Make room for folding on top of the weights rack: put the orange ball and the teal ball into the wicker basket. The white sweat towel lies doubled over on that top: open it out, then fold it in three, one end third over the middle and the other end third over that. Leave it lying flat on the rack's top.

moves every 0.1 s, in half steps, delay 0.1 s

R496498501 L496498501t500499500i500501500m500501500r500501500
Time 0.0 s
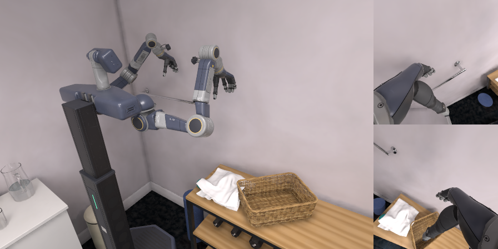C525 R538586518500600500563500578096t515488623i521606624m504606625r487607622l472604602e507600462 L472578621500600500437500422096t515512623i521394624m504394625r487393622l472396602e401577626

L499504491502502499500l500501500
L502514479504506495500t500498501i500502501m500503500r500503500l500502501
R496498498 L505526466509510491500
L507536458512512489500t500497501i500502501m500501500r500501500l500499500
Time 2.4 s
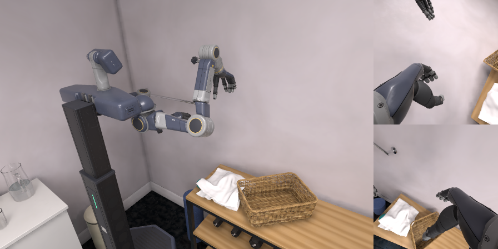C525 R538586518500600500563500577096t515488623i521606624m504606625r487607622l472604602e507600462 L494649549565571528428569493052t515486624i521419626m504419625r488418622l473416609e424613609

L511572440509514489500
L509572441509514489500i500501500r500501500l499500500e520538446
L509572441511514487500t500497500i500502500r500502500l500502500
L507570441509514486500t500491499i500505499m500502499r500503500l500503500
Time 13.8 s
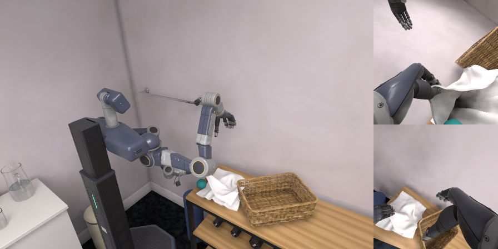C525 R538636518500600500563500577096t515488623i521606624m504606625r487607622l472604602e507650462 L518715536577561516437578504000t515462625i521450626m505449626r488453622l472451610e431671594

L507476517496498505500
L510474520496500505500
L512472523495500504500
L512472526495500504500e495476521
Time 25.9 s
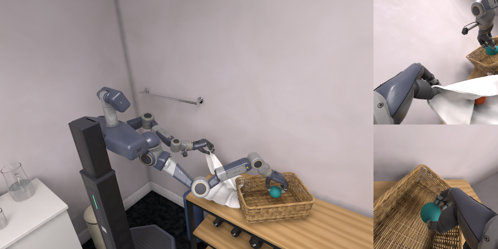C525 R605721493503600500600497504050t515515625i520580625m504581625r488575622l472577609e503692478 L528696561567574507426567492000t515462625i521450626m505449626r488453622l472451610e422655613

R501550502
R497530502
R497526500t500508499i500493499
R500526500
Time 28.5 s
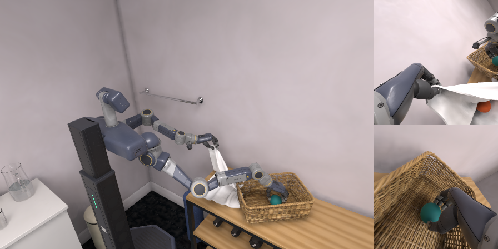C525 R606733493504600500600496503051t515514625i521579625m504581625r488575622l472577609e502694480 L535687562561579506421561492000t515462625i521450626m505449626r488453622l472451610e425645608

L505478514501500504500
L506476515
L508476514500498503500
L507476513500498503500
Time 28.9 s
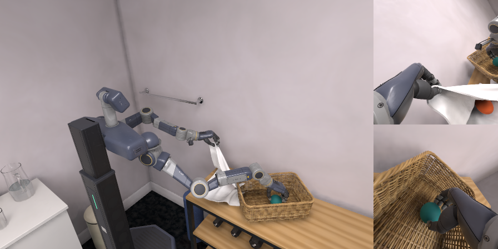C525 R606733493504600500600496503051t515515625i521580625m504581625r488575622l472577609e502695480 L537683564558581505419558492000t515462625i521450626m505449626r488453622l472451610e425642608

L504480512e499478496
L503482510501500502500
L501484509
L499490508501498502500
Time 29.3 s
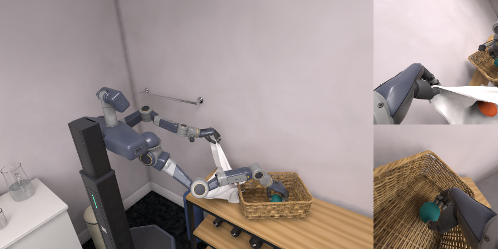C525 R606733493505600500600495503050t515515625i521581625m504581625r488575622l472577609e502694480 L538680565557582505418557492000t515462625i521450626m505449626r488453622l472451610e424638607

L499492508
hold
hold
hold
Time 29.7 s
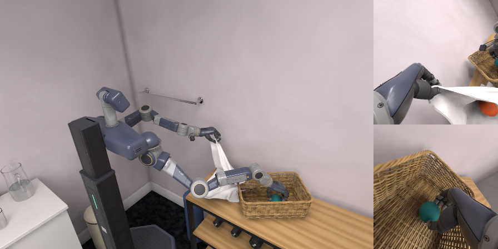C525 R606733493505600500600495503050t515515625i521581625m504581625r488575622l472577609e502695480 L538679565556583505418557492000t515462625i521450626m505449626r488453622l472451610e424638607

hold
hold
hold
hold
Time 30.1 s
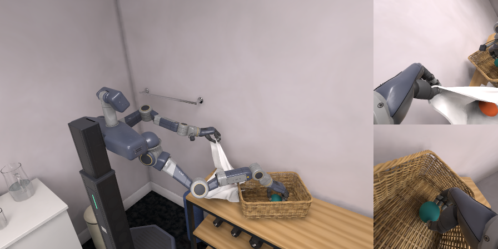C525 R606733493505600500600495503050t515515625i521581625m504581625r488575622l472577609e502695480 L538679565556582505418557492000t515462625i521450626m505449626r488453622l472451610e424638607

hold
hold
hold
hold
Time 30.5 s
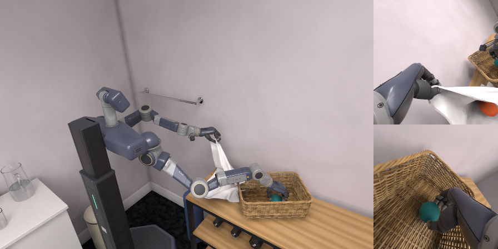C525 R606733493505600500600495503050t515515625i521581625m504581625r488575622l472577609e502695480 L538679565556582505418557492000t515462625i521450626m505449626r488453622l472451610e424638607

hold
hold
hold
hold
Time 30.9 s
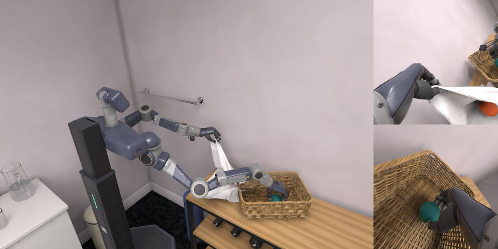C525 R606733493505600500600495503050t515515625i521581625m504581625r488575622l472577609e502695480 L538679565556582505418557492000t515462625i521450626m505449626r488453622l472451610e424638607

hold
R492512499 L496498505
R493508497t501506500i499494500 L495502506500500497500
R493506497t500502500i500498500 L492508506
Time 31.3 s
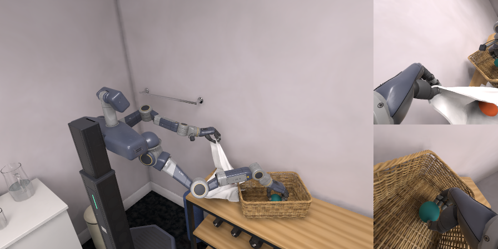C525 R606733493504600500600496503050t516515625i521581625m504581625r488575622l472577609e502694480 L538680565557582505418557492000t515462625i521450626m505449626r488453622l472451610e424638608

R494504499t500499500i500501500m500501500r500501500l500501500 L489514505500500497500
R494502499t500498500i500502500m500502500r500502500l500502500 L488516504501498494500
R494500499t500499500i500499500m500501500r500501500l500501500 L488518504
R493490497t500499500i500501500m500502500r500502500l500502500 L490516503502500496500
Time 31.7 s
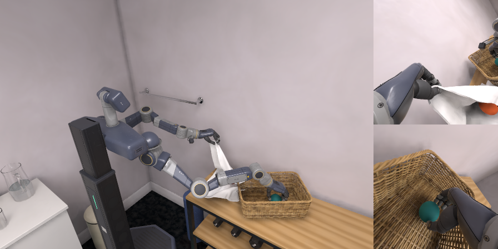C525 R606733493503600500600497503054t516514625i521583625m504582625r488576622l472578609e502694480 L537684566559580506420559492000t515462625i521450626m505449626r488453622l472451610e423642610

R493474497t500496500i500504500m500504500r500504500l500504500 L490514503
R492454499t500486500i500513500m500512500r500516500l500514499 L491508501500500497500
R487444499i500509500m500510500r500515500l501513499 L494506502
R488460501r500512500
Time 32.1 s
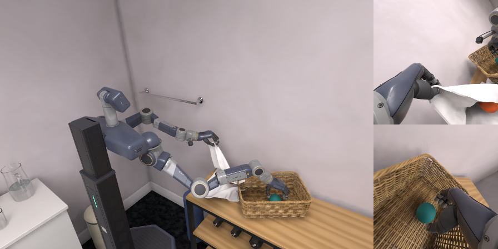C525 R605724493504600500600496503077t515501625i521593626m504593625r488591622l473592608e502693478 L536686567560579506421561492000t515462625i521450626m505449626r488453622l472451610e423645611

Rl500504499
hold
hold
R497496500
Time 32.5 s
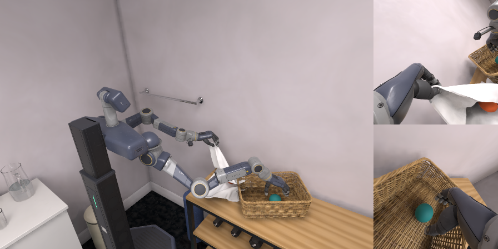C525 R604723493503600500600497503079t515500625i521593625m504593625r488594622l472595607e502693478 L536687567560579506421561492000t515462625i521450626m505449626r488453622l472451610e423645611

R497496500
R497496500
R494494499
hold
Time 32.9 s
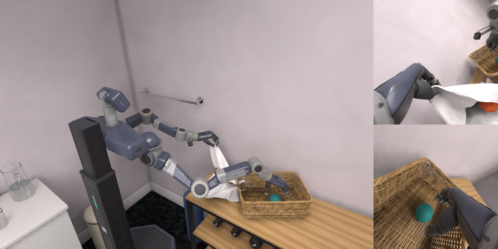C525 R604723493503600500600497503079t515500625i521593625m504593625r488594622l472595607e502693478 L536686567560579506421561492000t515462625i521450626m505449626r488453622l472451610e423645611

hold
hold
R491488501r500499500l500499500
R484476505t500506500i500497500m500498500r500497500l500498501
R476464508499502498500t500502500m500497500r500498500
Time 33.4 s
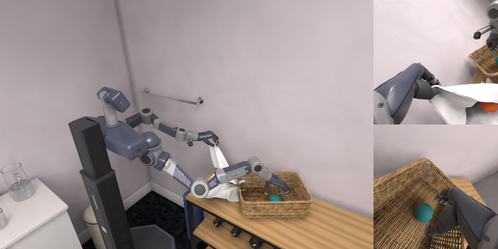C525 R603720493503600500600497503077t516501625i521593625m504593625r488593622l472594607e502693477 L536686567560579506421561492000t515462625i521450626m505449626r488453622l472451610e423645611

R469456512t500504500i500497500m500498500r500496500l500497501
R463454517500502497500t500514500i500492500m500495500
R457454519t499503500i500495500m500495500r500496500l500496501
R452458522500502500500t499502500m500495500r500496500e490508493
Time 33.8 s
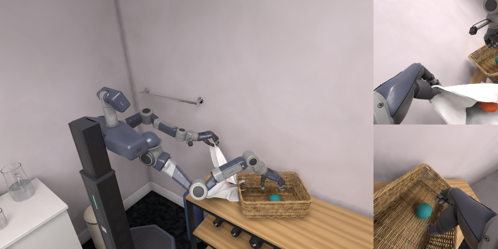C525 R597712496505600500600495501062t516510625i521586625m504589625r488589622l472591608e499696476 L536686567560579506421561492000t515462625i521450626m505449626r488453622l472451610e423645611

R444466526500504500500t500502500i500497500m500498500r500495500l500496501
R440480529500504500500t500500499i500498500m500497500r500498500
R437490529500504500500t500504500i500496500r500497500l500497500
R437496529t501514498i500491499m500494499
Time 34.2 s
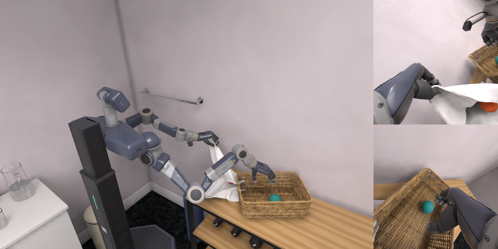C525 R585706501506600499600494499058t515511625i521583625m504585625r488585622l472586609e495701476 L536686567560579506421561492000t515462625i521450626m505449626r488453622l472451610e423645611

R437498529500502500500t500501500i500499500m500499500r500496500l500497500
R437498529500502500500t500506499i500496500m500496500e477524502
R438498530500502500500t499496500i500502500m500498500r500497500l500497500
R438502527500502500500m500498500
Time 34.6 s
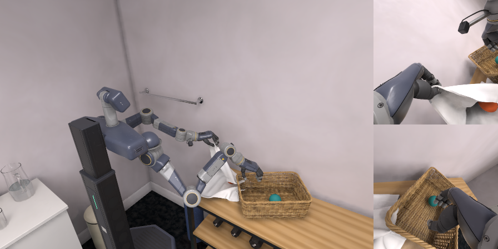C525 R570706508507600499600493496046t515518624i521578625m504580625r488581622l472583609e489707477 L536687567560579506421561492000t515462625i521450626m505449626r488453622l472451610e423645611

R440508526500502500500
R449526522
R462544515
R479550508
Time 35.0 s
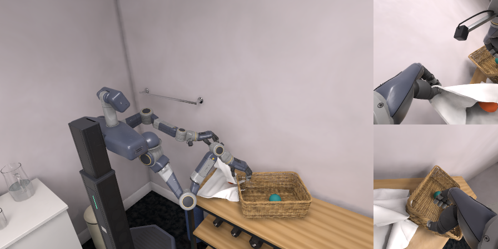C525 R560710513508600499600492495050t515515624i521579625m504579625r488580622l472581609e481714480 L536686567560579506421561492000t515462625i521450626m505449626r488453622l472451610e423645611

R492546503e468518503
R497534500500500500500
R499522498
R497510500
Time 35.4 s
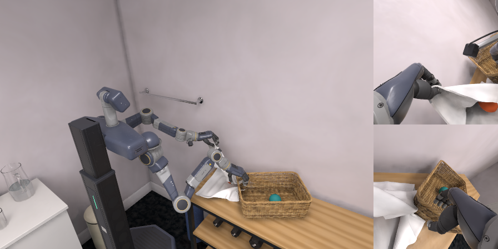C525 R558719513507600499600493495050t515515624i521579625m504579625r488580622l472581609e475717481 L536686567560579506421561492000t515462625i521450626m505449626r488453622l472451610e423645611

hold
hold
R498500501t500504500i500496500m500496500r500496500l500496500
Rt500509500i500491500m500491500r500491500l500491500
R498502501t500511500i500488500m500488500r500488500l500488500
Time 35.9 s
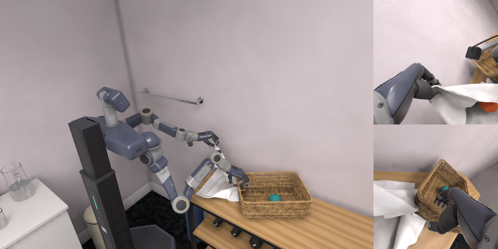C525 R558721513507600499600493495045t515517624i521577625m504577625r488578622l472579609e475717481 L536686567560579506421561492000t515462625i521450626m505449626r488453622l472451610e423645611

R497502500t500510500i500489500m500488500r500487500l500488500
Rt500509500i500489500m500488500r500487499l501488500
R497498500t500509500i500491500m500495500r500494499l501494500
Rt500505500i500495500m500495500r500496500l500496500
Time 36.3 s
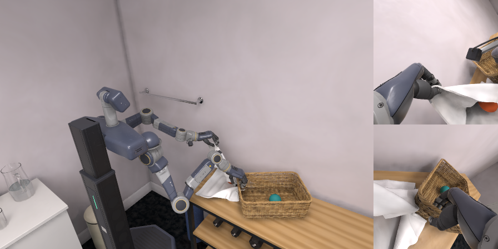C525 R558721513507600499600493495015t515531624i521561625m504561625r488561621l473562609e475718481 L536686567560579506421561492000t515462625i521450626m505449626r488453622l472451610e423645611

Ri500497500
Rt500499500i500499500m500499500
Rt501506498i500496499m500498499
Rt500502500i500499500m500499500
Rt500505499i500498499m500498499
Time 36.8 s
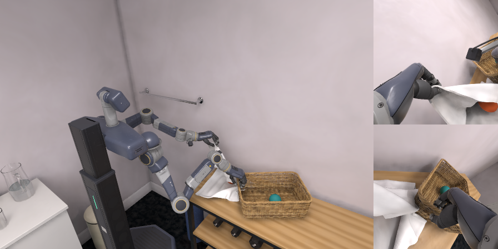C525 R558721513507600499600493495008t515534624i521557625m504558625r488559622l472561609e475718481 L536686567560579506421561492000t515462625i521450626m505449626r488453622l472451610e423645611

Rt501511497i500495498m500497499r500494500l501494500
Rt502515494i500493497m500496498
Rt503523490i499489496m500495498
Rt503525488i499487494m500494497r500495498
Ri499486494m500494497r500494497 L494496499
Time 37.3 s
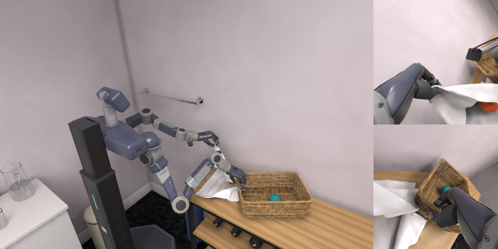C525 R558721513507600499600493496003t516538623i521556624m504556624r488555623l473555609e475718481 L536686567560579506421561492000t515462625i521450626m505449626r488453622l472451610e423645611

Rt502525488m501494497l500499500 L493496500
Rt502525489m501494498r501495498 L490496503499500498500
L488496504
L486496505
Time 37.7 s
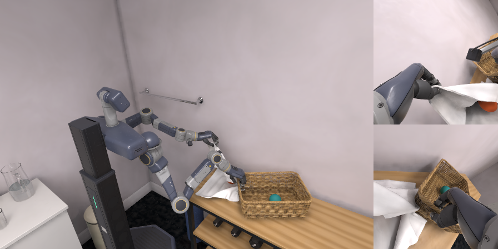C525 R558721513507600499600493496002t516538623i521555624m504555624r487555622l473555609e474718481 L535686567561579506421561492000t515462625i521450626m505449626r488453622l472451610e422645612

L486496505e495492506
L485496506
L486494508
L486494508
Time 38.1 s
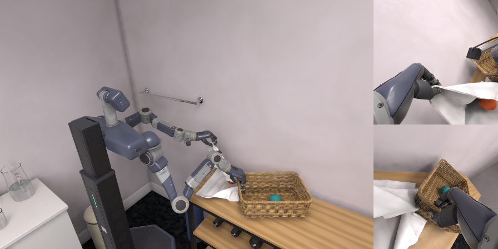C525 R558721513507600499600493496002t516538623i521555624m504555624r488555622l473554609e474717481 L532686568561579506421561492000t515462625i521450626m505449626r488453622l472451610e421644614

L486494508
L486492508
L486490508500500497500
L487492509
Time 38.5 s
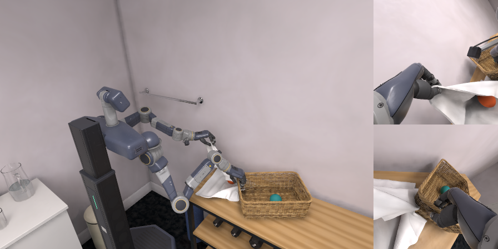C525 R559721514507600499600493496002t516538623i521555624m504555624r488554622l473554609e474717481 L530686569561579505421561492000t515462625i521450626m505449626r488453622l472451610e419644616

L487494509
hold
L493492507
L493492507
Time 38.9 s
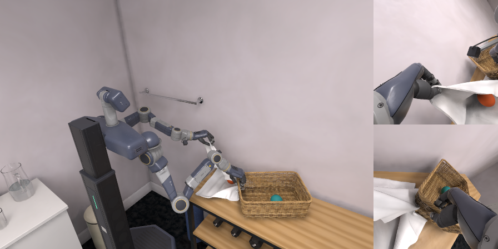C525 R558721514507600499600493496002t516538623i521555624m504555624r488554622l473554609e474717481 L529685569562579505422562492000t515462625i521450626m505449626r488453622l472451610e418644617

hold
hold
L496494505
hold
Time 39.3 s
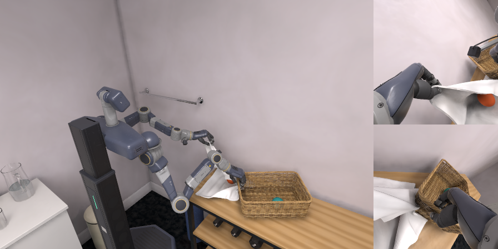C525 R558721514507600499600493496002t516538623i521555624m505555624r488554622l473554609e474717481 L529685569562579505422562492000t515462625i521450626m505449626r488453622l472451610e418644617

Re510508497
R496502495 L500494500502500499500
R496504495 L508492494
R498504494 L515486487502502496500
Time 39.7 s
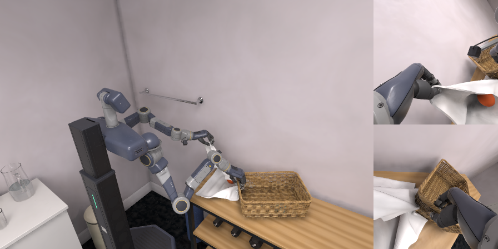C525 R558721514507600499600493496002t516538623i521555624m505555624r488554622l473554609e475719481 L529685569562578505422562493000t515462625i521450626m505449626r488453622l472451610e419645616

R498506497 L519486481503504493500
R498508497 L522484476501506492500
R499510498 L527482473500506493500e518504477
R499512498 L528480470501508494500
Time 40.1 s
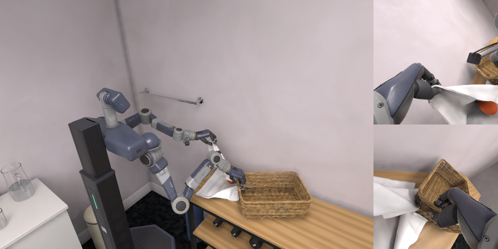C525 R558722513508600499600492496002t516538623i521555624m505555624r488554622l473554609e475719481 L535682564566575503425566496000t515462625i521450626m505449626r488453622l472451610e422646612

L526480471501508494500
R498512497 L524478472501508494500
Rt501525489i499487495m500494497 L524476472499508496500
L523472471499506496500
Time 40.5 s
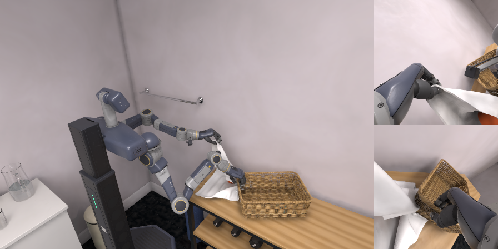C525 R558722513508600499600492496002t516538623i521555624m504555624r488554622l473554609e474719481 L541677558568573499427568501000t515462625i521450626m505449626r488453622l472451610e425646607

L520470470500506497500e513484473
L517468473500508497500
L515470477499508496500
L509476486
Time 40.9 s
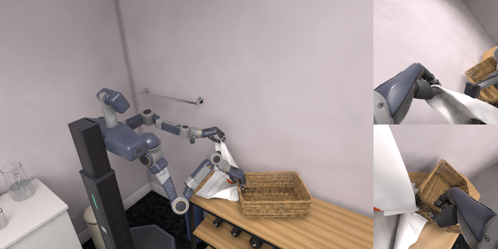C525 R558722513508600499600492496002t516538623i521555624m504555624r488554622l473554609e475719481 L545672553570572496429570504000t515462625i521450626m505449626r488453622l472451610e428644603

L502484496
L497488502
L496488505
L498486504
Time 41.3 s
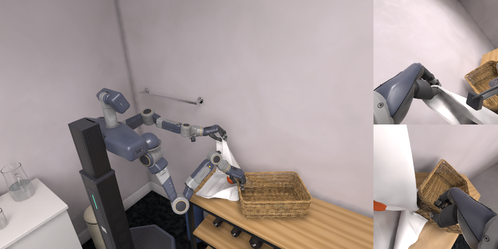C525 R558722513508600499600492496002t516538623i521555624m504555624r488554622l473554609e475719481 L546669552570571495429570505000t515462625i521450626m505449626r488453622l472451610e428642602

L497484502
L497484502e497484500
L496484505
L496484505
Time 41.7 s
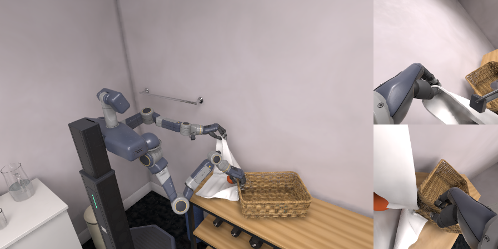C525 R558722513508600499600492496002t516537623i521555624m504555624r488554622l473554609e475719481 L546666552570571495429570505000t515462625i521450626m505449626r488453622l472451610e427640602

L496484505
L496484505
L495484506
Rt500525489r501495498 L495486506
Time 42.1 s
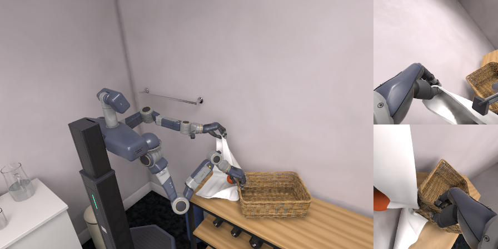C525 R558722513508600499600492496002t516537623i521555624m504555624r488554622l473554609e475719481 L546665552570571495429570505000t515462625i521450626m505449626r488453622l472451610e427638603

L496486505
hold
hold
hold
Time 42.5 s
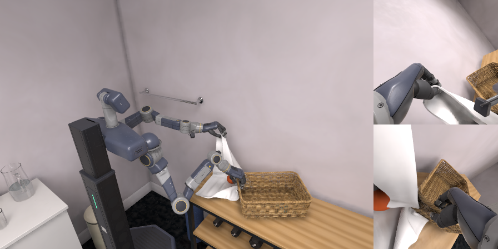C525 R558722514508600499600492496002t515537623i521555624m504555624r488554622l473554609e475719481 L546664553570571495429570505000t515462625i521450626m505449626r488453622l472451610e427638603

hold
hold
hold
hold
